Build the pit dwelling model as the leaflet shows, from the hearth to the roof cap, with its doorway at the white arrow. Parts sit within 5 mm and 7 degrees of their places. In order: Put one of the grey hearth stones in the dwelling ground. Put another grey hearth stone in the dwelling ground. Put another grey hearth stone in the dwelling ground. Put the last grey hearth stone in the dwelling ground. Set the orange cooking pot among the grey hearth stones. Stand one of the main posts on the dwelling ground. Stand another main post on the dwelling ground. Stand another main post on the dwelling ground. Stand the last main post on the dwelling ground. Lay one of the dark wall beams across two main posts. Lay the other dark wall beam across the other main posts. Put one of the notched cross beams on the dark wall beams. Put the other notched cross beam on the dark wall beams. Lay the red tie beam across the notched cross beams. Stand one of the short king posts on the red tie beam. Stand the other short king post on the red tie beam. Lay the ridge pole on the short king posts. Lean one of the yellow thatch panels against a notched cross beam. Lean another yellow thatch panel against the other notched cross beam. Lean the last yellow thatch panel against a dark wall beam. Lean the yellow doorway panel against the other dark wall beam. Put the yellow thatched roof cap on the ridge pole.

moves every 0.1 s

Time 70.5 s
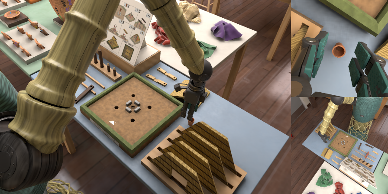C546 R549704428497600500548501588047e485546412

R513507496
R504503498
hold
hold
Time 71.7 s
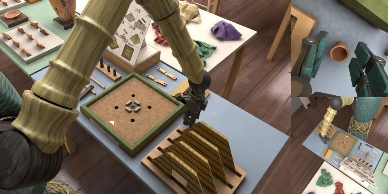C546 R552715427500600500548500588047e490555416

R500500500500500500470
hold
hold
hold
hold
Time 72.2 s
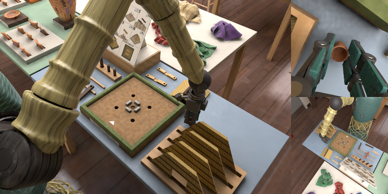C546 R552715427500600500548500588025e490555416

hold
Re504497495
Re509495490
Re511495488
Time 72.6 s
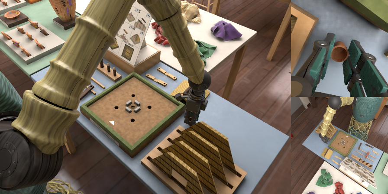C546 R552715427501600500548500588025e492554414

R499498500e508494490
R497487500e491490498
R493473502e472486506
R479465506
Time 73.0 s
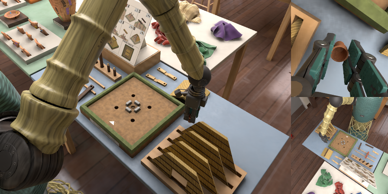C546 R551710428500600500548500588025e489550413

R466464509
R457471511
R452479513e454481503
R448486514e456484502
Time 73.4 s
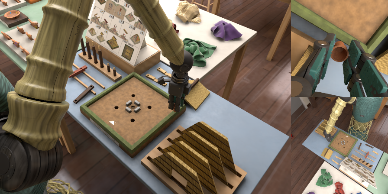C546 R533697432501600500548500588025e468540414

R447490514e461486499
R446492514e462487498
R447493514e467487495
R447495514e478486490
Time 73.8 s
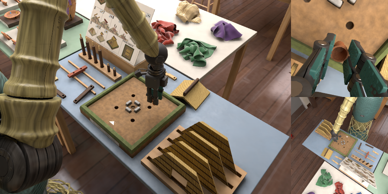C546 R507693440501600500548500588025e451534414

R447500514e489487487
R450510513e497495495
R455520512500500501500e503504504
R470526508500500501490e507512512
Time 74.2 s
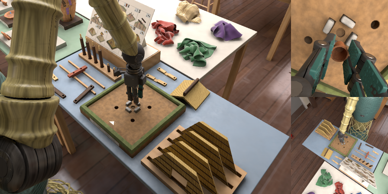C546 R489697444501600499548500588025e446531412

R486526504e510515513
R496516501e510510508
Re505503502
hold
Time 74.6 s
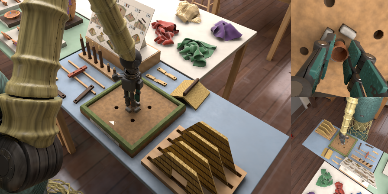C546 R485704445500600500548500588025e449535416

R499500500
hold
hold
hold
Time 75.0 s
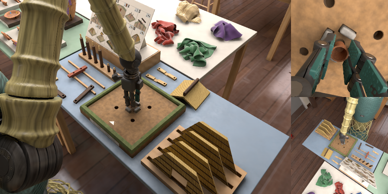C546 R485705446500600500548500588025e449536416

hold
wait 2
R500502500
R500504500
R501506500
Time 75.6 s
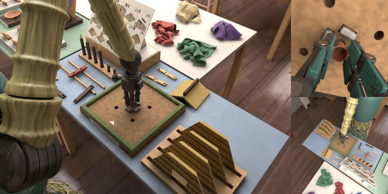C546 R485705446500600500548500588025e450536417

R501506500
R500505500
R499505500
R499505500
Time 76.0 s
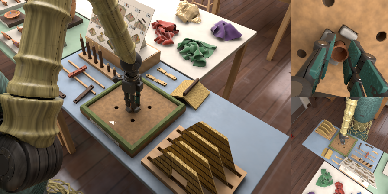C546 R485708446500600500548500588025e451538418

R500504500
R500502500
hold
hold
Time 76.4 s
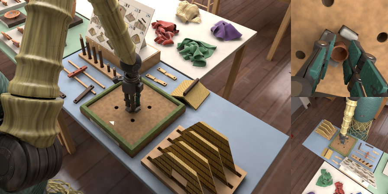C546 R485709446500600500548500588025e452539419

R500501500500500500514
R500501500500500500511
hold
hold
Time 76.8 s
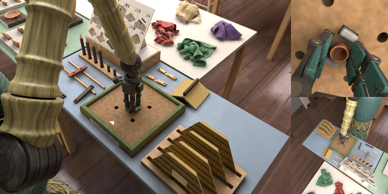C546 R485709446500600500548500588036e452539419

hold
hold
R500484500e491489491
R500467500e482478481
R499454499e483469471
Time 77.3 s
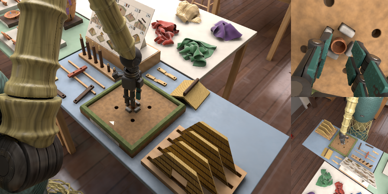C546 R485700446500600500548500588036e449534415

R499449499e483467466
R500448500e482469464
R500448501e478473464
R500447501e474476466
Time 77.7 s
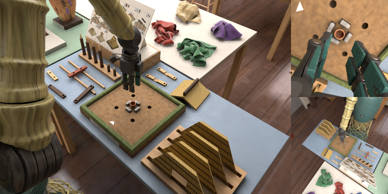C546 R485677446501600500548500588036e440521399

R500447500e473479468
R500447500e473481469
R500450500e475484471
R500462500e483489479
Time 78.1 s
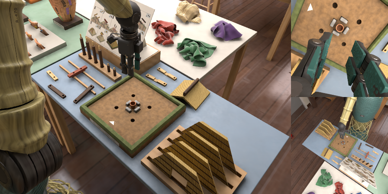C546 R485655445501600500548500588036e428512386

R500474501e489494487
R500488501e495498494
hold
R500500500
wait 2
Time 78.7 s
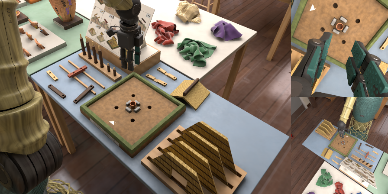C546 R485651446500600500548500588036e425510382

Re509497496
Re518495491
Re520495490
hold
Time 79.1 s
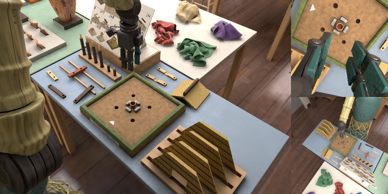C546 R485651446500600500548500588036e431509379

hold
hold
B499500502
B496500512
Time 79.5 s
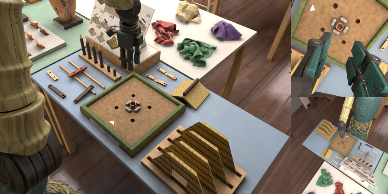C546 R485651446500600500547500588036e432509378

B491500529
R498499501 B485499546
R497499501 B481499559
B479499565
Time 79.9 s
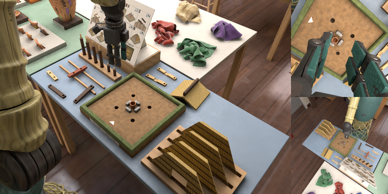C546 R468651454500600500536500593036e424509380

R499500500 B479499565
B481499558
R500500500 B485499547
B490500530
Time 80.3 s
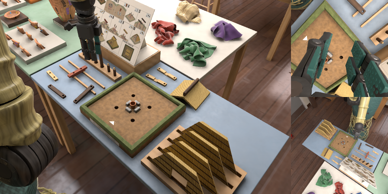C546 R446651460501600500521500598036e412509381

R502500500e505499499
R503500499
hold
R500500500
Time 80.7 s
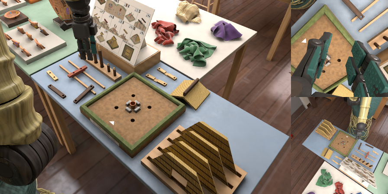C546 R441651461500600500518500598036e412508380

hold
hold
hold
hold
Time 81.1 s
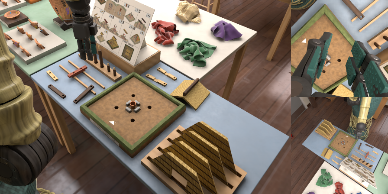C546 R441651461500600500518500598036e412508380

R499500501
R498500504502501501500
R497501507503502502500
R496501508504503502500e499501502
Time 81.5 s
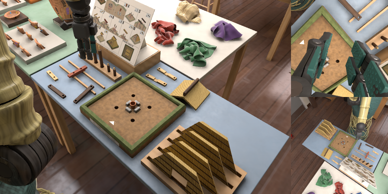C546 R441651463499600502519498598036e413508381

R495501511505503502500e497502503
R494500514505504503500e499502503
R494500517506505504500e502502504
R495500520508506504500e502501504
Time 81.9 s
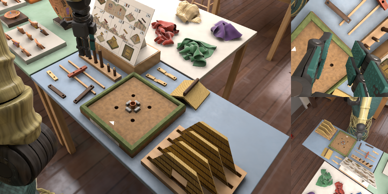C546 R439651467496600508525493597036e412509382

R495500521509507504500e503501504
R495499523509507504500e503501504
R496498525510508504500e503502505
R498498527511510504500e503502505
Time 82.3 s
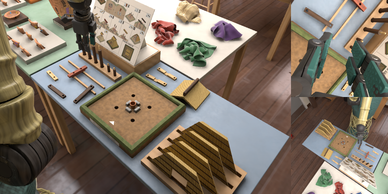C546 R437651479491597524537481591036e413510385

R500497527511511503500e504502505
R503496528512512503500e505502505
R505495529512514503500e505502506
R508495528511515503500e505502507
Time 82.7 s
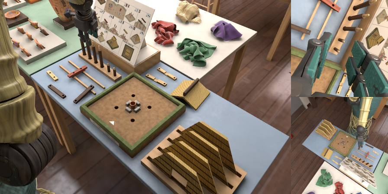C546 R438650491493591541554469578036e414511387

R511495527511516502500e505503507
R515495525511517502500e505503507
R517495523510518501500e506503507
R520496520509519501500e507503507
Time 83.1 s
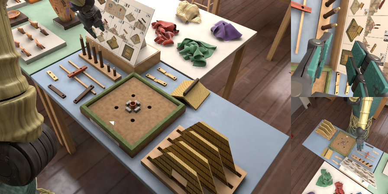C546 R444647502503584555572460557036e415513391

R522497517508519501500e506503507
R524498513507521500500e506503508
R525500509506522500500e503504508
R526502505504522500500e511503507
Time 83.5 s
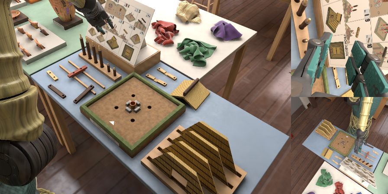C546 R454647508520578559585457528036e415515395

R526503501503522500500e511503507
R525504497501522501500e502504508
R520505495500520501500e497506509
R515505495498519501500e499505509
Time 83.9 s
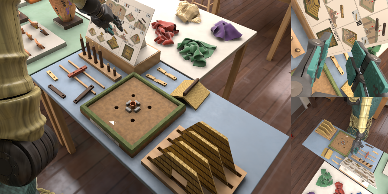C546 R464649507535577553590457503036e419517398

R513506494496518501500e500506509
R509506494495515502500e501505508
R503506494494513502500e502505508
R498505496494511503500e502505508
